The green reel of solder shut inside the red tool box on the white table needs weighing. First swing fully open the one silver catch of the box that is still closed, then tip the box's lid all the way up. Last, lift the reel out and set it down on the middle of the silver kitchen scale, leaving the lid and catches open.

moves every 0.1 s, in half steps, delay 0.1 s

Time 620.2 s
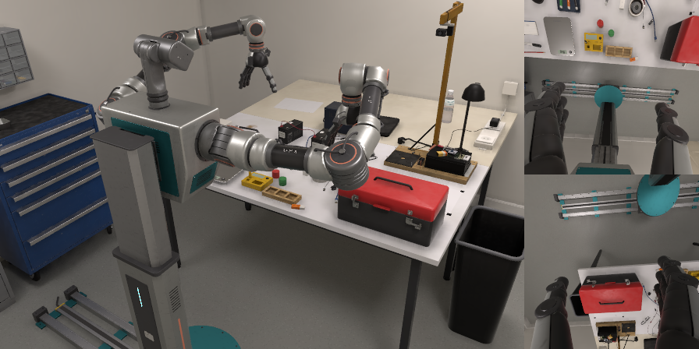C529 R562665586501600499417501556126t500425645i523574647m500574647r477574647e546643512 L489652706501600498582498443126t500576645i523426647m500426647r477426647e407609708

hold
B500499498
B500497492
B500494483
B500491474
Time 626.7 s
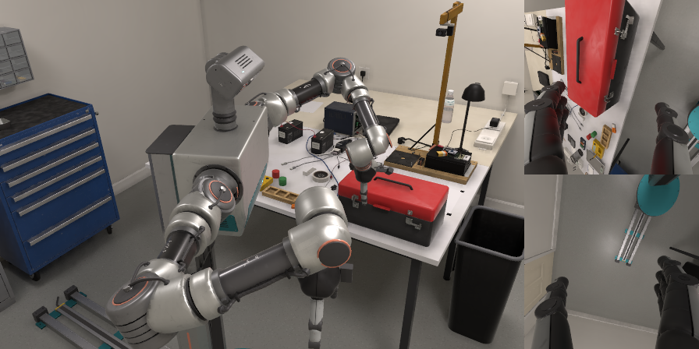C529 R517665406500600499519501598126t500425645i523574647m500574647r477574647e443643391 L587722620531581550460559430126t500576645i523426647m500426647r477426647e562632661

L495558585514506493500e471556554
L491560583514506493500e465560558
L489560580514508493500e467550547
L490552570513506494500e472542534
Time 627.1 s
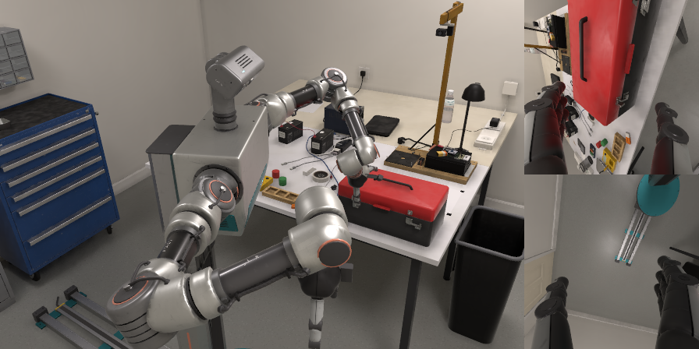C529 R517665406500600499519501598126t500425645i523574647m500574647r477574647e443642391 L586735639538573557460568439126t500576645i523426647m500426647r477426647e555644673

L492540556509504496500e472538534
L497528538508504497500e477528523
L497518524
L498508511502502499500
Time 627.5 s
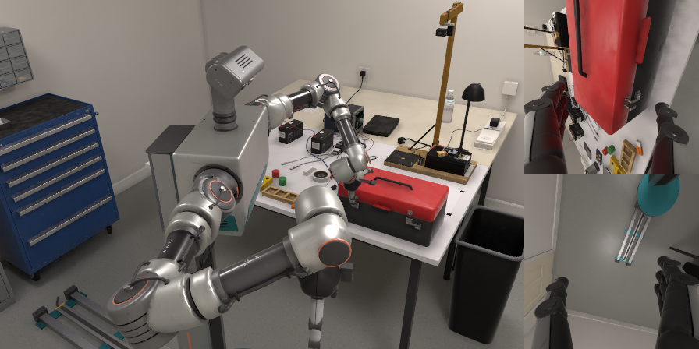C529 R517665406500600499519501598126t500425645i523574647m500574647r477574647e443643391 L585742648541569560460573444126t500576645i523426647m500426647r477426647e551650678

L501502504
hold
hold
L505500507
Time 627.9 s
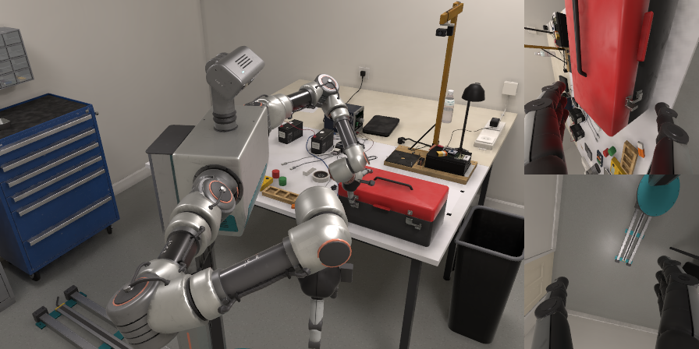C529 R517665406500600499519501598126t500425645i523574647m500574647r477574647e443643391 L585742649542569560460573444126t500576645i523426647m500426647r477426647e550650678

L511500517
L516500528502498499500e482502520
L518500534e469512526
L513500533
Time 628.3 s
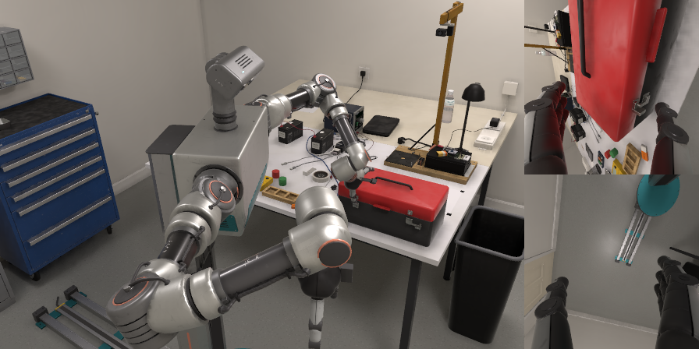C529 R517665406500600499519501598126t500425645i523574647m500574647r477574647e443643391 L588742654541568561461573444126t500576645i523426647m500426647r477426647e546651682

L505500525
L495498521500500500500
L486498519
L479500519e469508519
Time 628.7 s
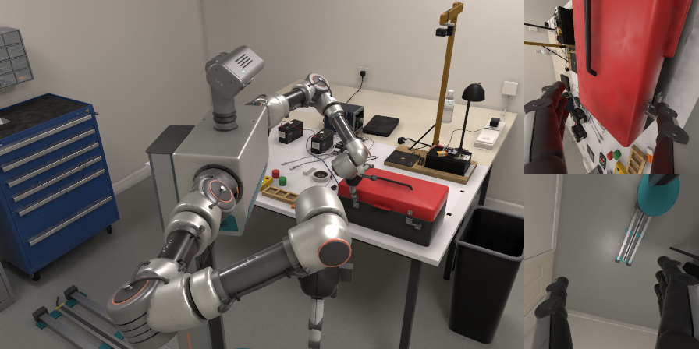C529 R517665406500600499519501598126t500425645i523574647m500574647r477574647e443643391 L587742659541568561461573444126t500576645i523426647m500426647r477426647e541651686

L477506520e465514524
L479512522
L480516521
L482518517
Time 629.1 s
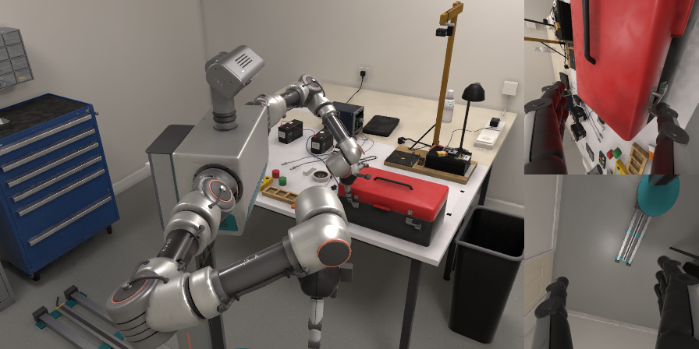C529 R517665406500600499519501598126t500425645i523574647m500574647r477574647e442642391 L583744664541568560461573444126t500577644i523426647m500426647r477426647e535654690

L483522511t500498501
L487526509t500497501
L492526506
L495522503t500497501
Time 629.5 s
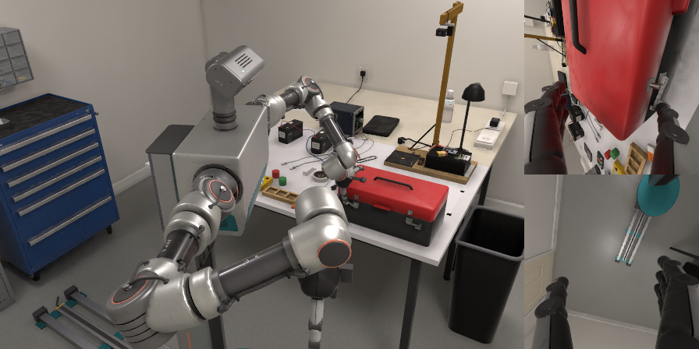C529 R517665406500600499519501598126t500425645i523574647m500574647r477574647e443642391 L580750666541568561461573444126t500577644i523426647m500426647r477426647e534655690

L496518501
L495510496
L493502490t500497501
L494496480t500498501
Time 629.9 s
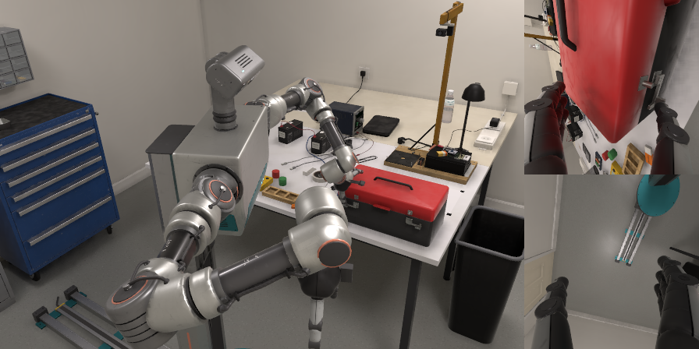C529 R517665406500600499519501598126t500425645i523574647m500574647r477574647e443642391 L578752665541568561461573444126t500574645i523426647m500426647r477426647e536657689

L496490469502500499500t500497500i500503500m500503500r500503500
L509490460503500498500t500498501i500502501m500502501r500502501
L528496452503500498500t500493502i500504501m500504501r500504501
L547504449505500497500t500497499i500504500m500504500r500504500
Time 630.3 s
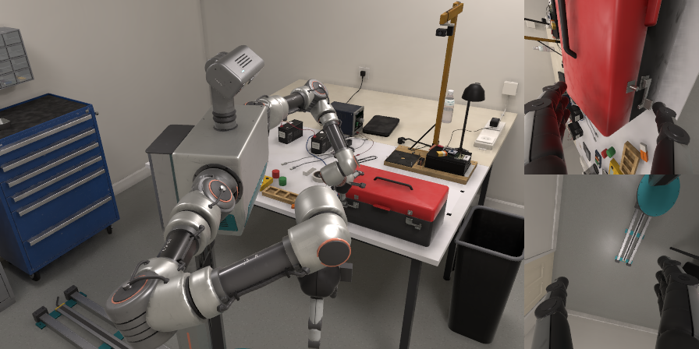C529 R517665406500600499519501598126t500425645i523574647m500574647r477574647e443642391 L581750656542567562462575445125t500571646i523428647m500428647r477428647e544658683

L560508447508500497500t500495499i500507500m500507500r500507500e573512433
L568508447507500495500t500493498i500510499m500510499r500510499
L568506447507500495500t500498501i500501500m500501500r500501500
L564506449507500495500t500503499i500499499m500499499r500499499
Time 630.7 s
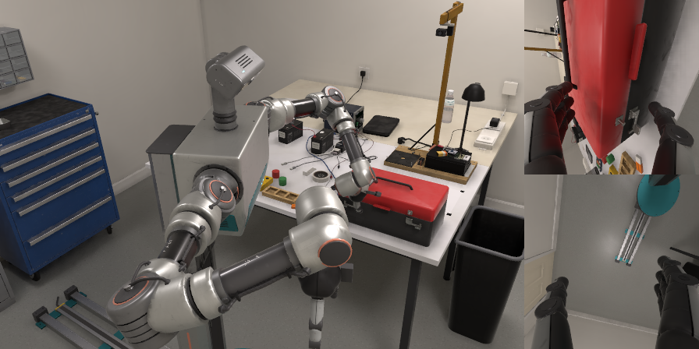C529 R517665406500600499519501598126t500425645i523574647m500574647r477574647e443643391 L595752644544562565464579450109t500564646i523438647m500438647r477438647e558661669

L561504454505500497500t500499499i500503499m500503499r500503499
L546502464503500498500t500491499i500511500m500511500r500511500
L528504476i500502500m500502500r500502500
L512502489501502497500t500492501i500503501m500503501r500503501
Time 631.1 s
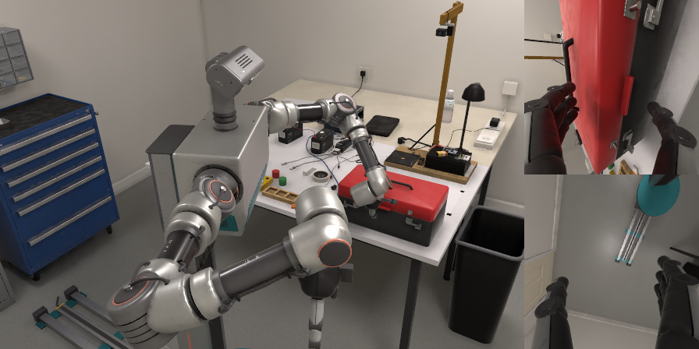C529 R517665406500600499519501598126t500425645i523574647m500574647r477574647e443643391 L605753636545559567466581452099t500560645i523443647m500443647r477443647e565664659

Lt500503500i500502500m500502500r500502500
L498500501t500501500
Lt500499499i500503499m500503499r500503499
Lt500496500i500502500m500502500r500502500
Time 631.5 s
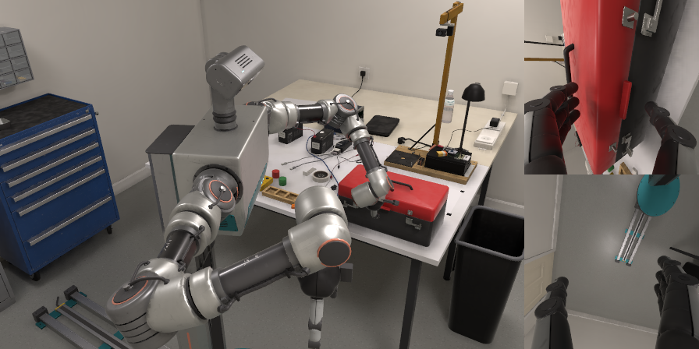C529 R517665406500600499519501598126t500425645i523574647m500574647r477574647e443642391 L605753636546558567467581452096t500559645i523445647m500445647r477445647e565664658

Lt500493500i500503500m500503500r500503500
L501500502t500485501i500508501m500508501r500508501
L502500506t500501500i500501500m500501500r500501500
L505500514t500495500i500503500m500503500r500503500
L507502522498498501500t500505499i500496499m500496499r500496499
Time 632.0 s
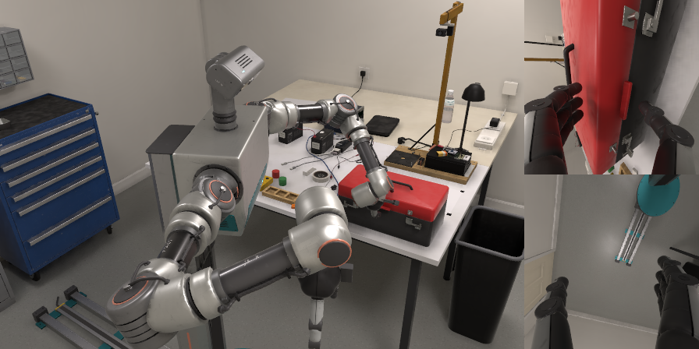C529 R517665406500600499519501598126t500425645i523574647m500574647r477574647e443642391 L606753637546558567466581452085t500552646i523449647m500449647r477449647e564664659

L510502525
L509496520t500504499
L507488514
L505472507
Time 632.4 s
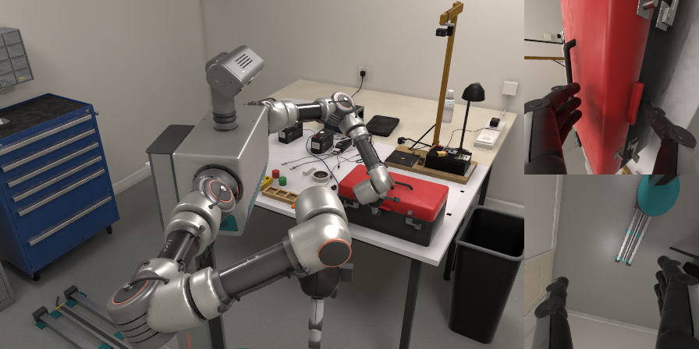C529 R517665406500600499519501598126t500425645i523574647m500574647r477574647e443642391 L608752642545559567466581451091t500555645i523446646m500446646r477446646e563662662

L503456505
L506440508498500501500
L510426515
L516418528495500503500
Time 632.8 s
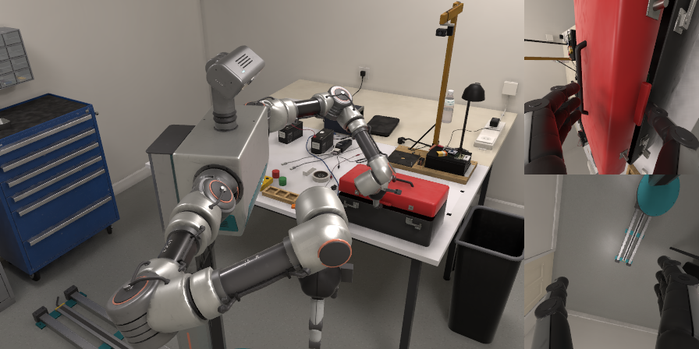C529 R517665406500600499519501598126t500425645i523574647m500574647r477574647e443642391 L609741643545560566466580451094t500558644i523446646m500446646r477446646e559655668

L527416540492500506500t500496500
L533424552487500509500t500496501
L538434563483500511500t500496501
L545444573480498514500t500496501
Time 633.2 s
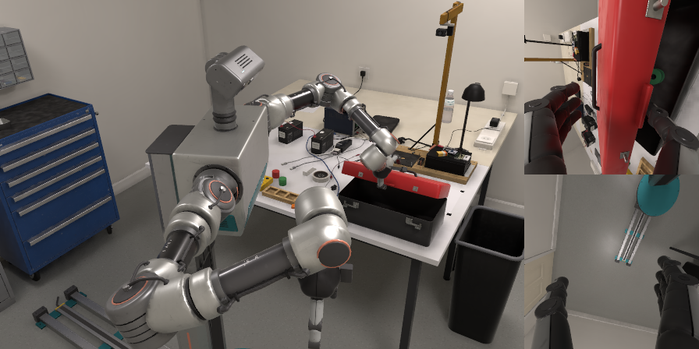C529 R517665406500600499519501598126t500425645i523574647m500574647r477574647e443642391 L615724652541568561461574445093t500557644i523446646m500446646r477446646e548646680

L550452577477500516500
L551464579477500516500
L551472579477500513500
L548482571481500511500
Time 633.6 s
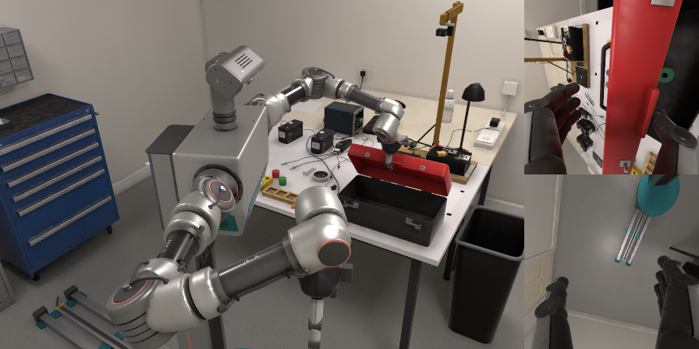C529 R517665406500600499519501598126t500425645i523574647m500574647r477574647e443642391 L625715668531581549453558433091t500555645i523446646m500446646r477446646e541644686

L544494564484500508500
L538506556488500508500t500501500
L535518551492500506500e517500486
L533530545
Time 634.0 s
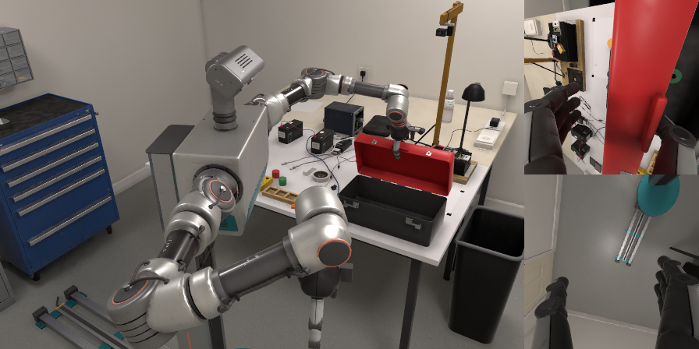C529 R517665406500600499519501598126t500425645i523574647m500574647r477574647e443643391 L635715682525589539450546427090t500554645i523446646m500446646r477446646e543645684

L532536544
L528534541
L523528540
L519524531t500501500
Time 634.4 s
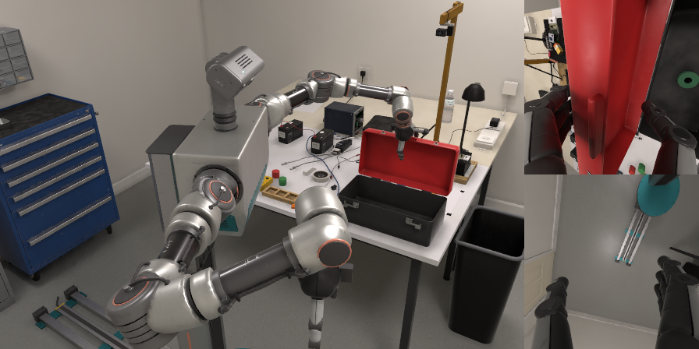C529 R517665406500600499519501598126t500425645i523574647m500574647r477574647e443643391 L642722692524589538449545426092t500554645i523445646m500445646r477445646e548648680

L514520524i500501501m500501501r500501501
L510514515r500502501
L505510507
L502504503r500501500
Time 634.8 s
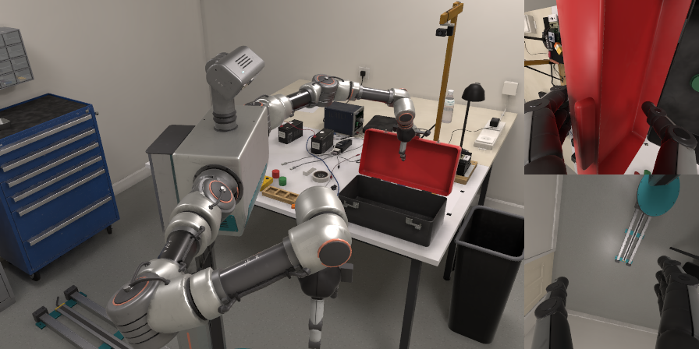C529 R517665406500600499519501598126t500425645i523574647m500574647r477574647e443643391 L645725697524589538449545427092t500555645i523446647m500446647r477446647e550650678

hold
hold
hold
L500492500
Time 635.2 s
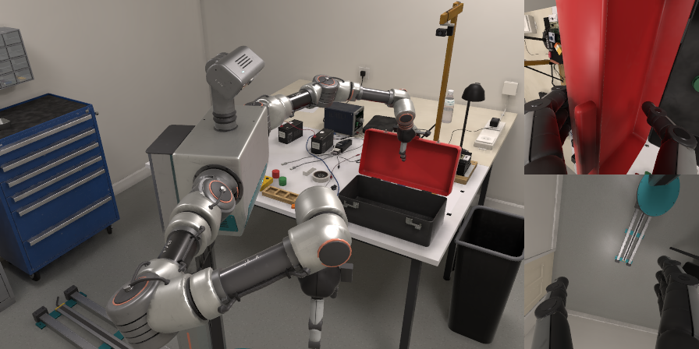C529 R517665406500600499519501598126t500425645i523574647m500574647r477574647e443643391 L645726697525589538449545427091t500555645i523446647m500446647r477447647e550650678

L500482500
L499466498
L497452495
L490440485
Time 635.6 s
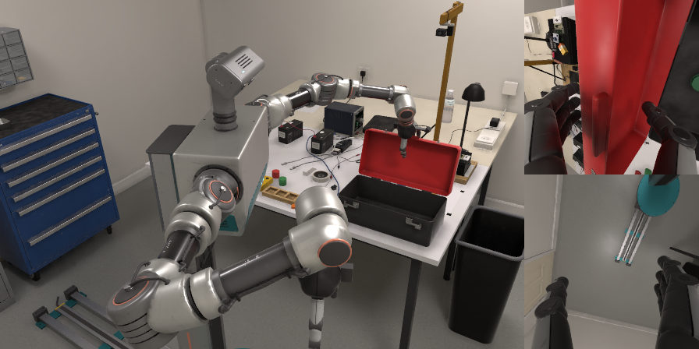C529 R517665406500600499519501598126t500425645i523574647m500574647r477574647e443643391 L645719696525589538450546427091t500555645i523446647m500446647r477446647e549648680

L479432473498500501500
L469438458
L462452441
L458468432
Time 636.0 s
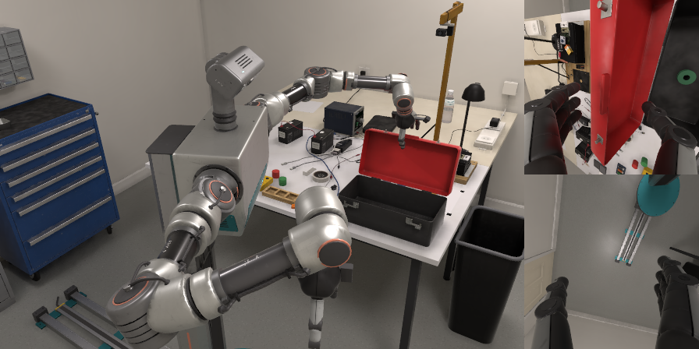C529 R517665406500600499519501598126t500425645i523574647m500574647r477574647e443643391 L638705687525589538449545427091t500555645i523446647m500446647r477446647e543642684

L458486427i500499500m500499500
L462516434496500505500t500497500i500501500m500501500r500502500
L470544445493500507500t500499500r500501500
L480570460488500508500t500498500i500501500r500501500e507508495
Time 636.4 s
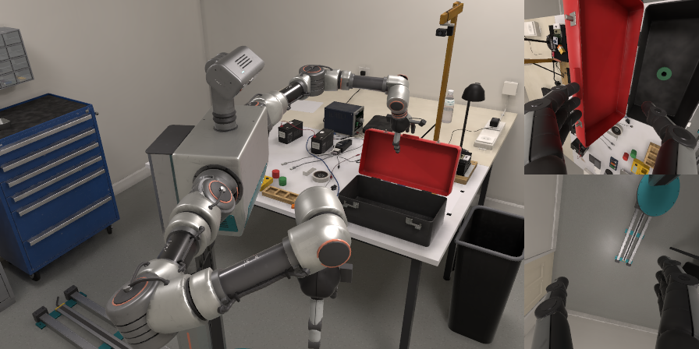C529 R517665406500600499519501598126t500425645i523574647m500574647r477574647e443643391 L630708673523590536448543426090t500554645i523446647m500446647r477447647e541643686

L488586472485500510500t500494500i500503500m500503500r500503500e512516492
L491594480483500511500t500501500i500499500m500499500r500501500e515526490
L491600480483500511500t500495500i500502500m500502500r500503500
L491600480484500508500t500501500
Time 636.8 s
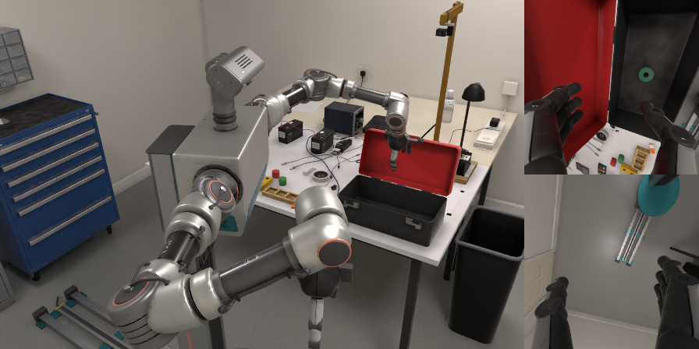C529 R517665406500600499519501598126t500425645i523574647m500574647r477574647e443643391 L627728668516595526446530422087t500552645i523447647m500447647r477449647e544648683

L489602481484500508500t500499500i500501500m500501500
L486598480484500508500t500491500i500505500m500505500r500505500
L485596481484500508500t500497500i500504500m500504500r500503500
L488596482484502508500m500504500r500502500
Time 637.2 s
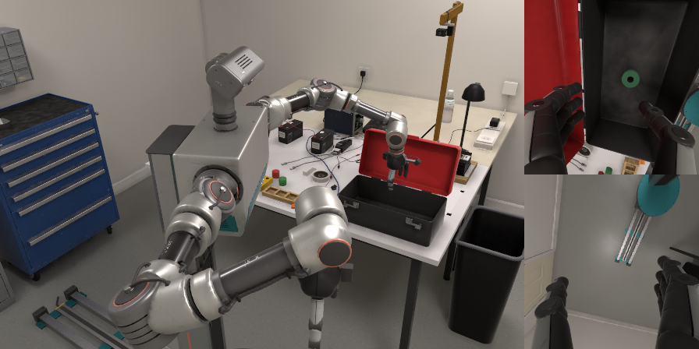C529 R517665406500600499519501598126t500425645i523574647m500574647r477574647e443643391 L624750663508599514444516419078t500547645i523451647m500451647r477453647e548657680

L490596482484502508500t500499500m500501500r500502500
L492586484486500507500t500502500i500501500m500501500r500501500
L491570487488500508500t500501500r500502500
L493548490492500506500t500495500i500504500m500504500r500504500
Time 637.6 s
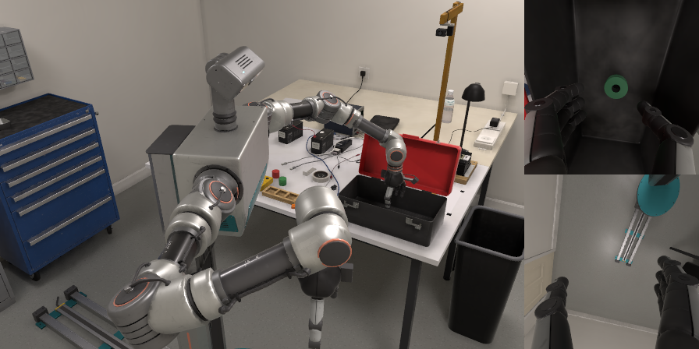C529 R517665406500600499519501598126t500425645i523574647m500574647r477574647e443643391 L622769659501600504443504418078t500548645i523452647m500452647r477454647e552668674

L498530494496500501500t500500499i500500499m500500499r500501500
L499514496t500495500i500502500m500503500r500502500
Lt500502500i500500499m500499500r500498500
Li500501500m500500501
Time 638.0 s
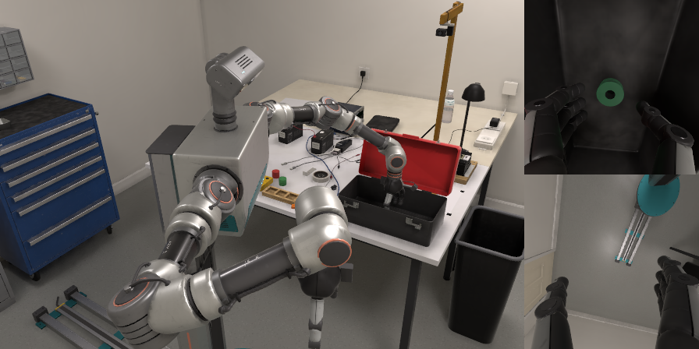C529 R517665406500600499519501598126t500425645i523574647m500574647r477574647e443643391 L622773658500600502443502418074t500546645i523454646m500454647r477456647e552671673

Lt500502500m500499500
L501502502t500500499m500501500r500499500
L502510503r500501500
L501520504t500498500i500503500m500502500r500503500
L500532507t500498500i500502500m500501500r500501500
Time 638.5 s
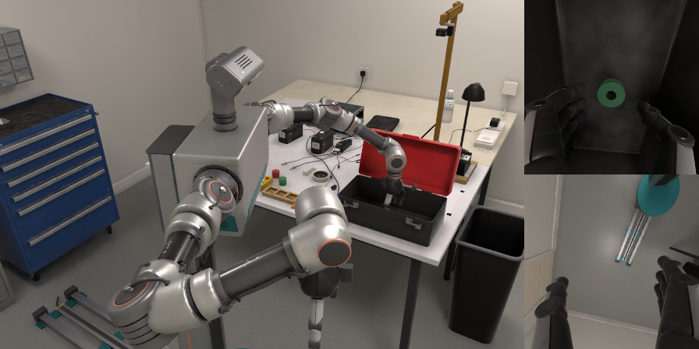C529 R517665406500600499519501598126t500425645i523574647m500574647r477574647e443643391 L622776659500600502443502418074t500546645i523455646m500454647r477455647e553672672

L501538509t500494500i500504500m500503500r500503500
L501536504t500497500m500504500
L498530501t500496500m500502500r500503500
L499522498t500499500m500502500
